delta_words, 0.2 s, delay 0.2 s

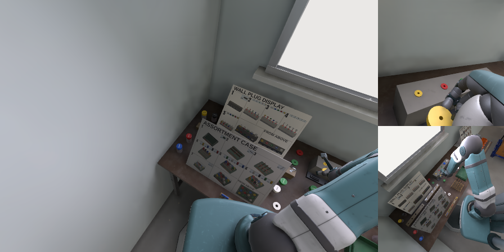R 644 780 283, -3 94 34, 100 1 6, 19, tips 17 22 107, 17 69 108, 6 44 67. Base. Camera 910, 0 82 58, 100 0 0

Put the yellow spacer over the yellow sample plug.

R right 56 down 7 away 53 ccw 2 close 4t499501500i501495499m500500499 B500500500
